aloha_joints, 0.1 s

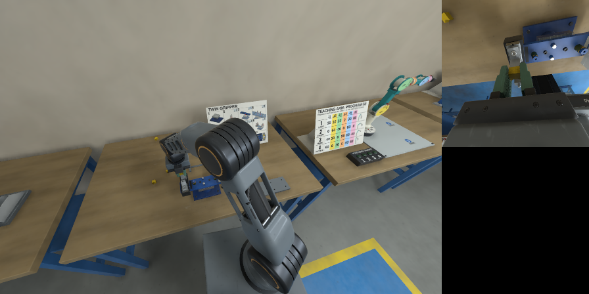R joints -35 30 100 0 50 29, 445 267 179, 1 1 -100, 10 -99 -1, 19. Torso joints 585. Base. Head -10 46. Camera 18 152 764, 68 -12 -72, -17 -98 0
[-0.606, 0.517, 1.747, 0.003, 0.868, 0.504, 0.20, 0.585, 0.000, 0.000, 0.000, -0.175, 0.803]

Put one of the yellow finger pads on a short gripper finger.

[-0.606, 0.534, 1.748, 0.004, 0.856, 0.504, 0.00, 0.584, 0.000, 0.000, 0.000, -0.172, 0.804]
